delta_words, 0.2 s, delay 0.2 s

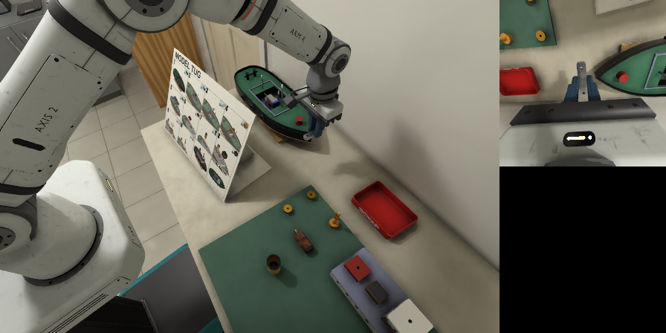R 131 529 475, 0 100 -1, -51 1 86, 15. Base. Camera 675, -8 82 57, 99 10 0

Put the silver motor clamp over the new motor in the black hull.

R left 25 up 37 away 93 close 5 B500500500
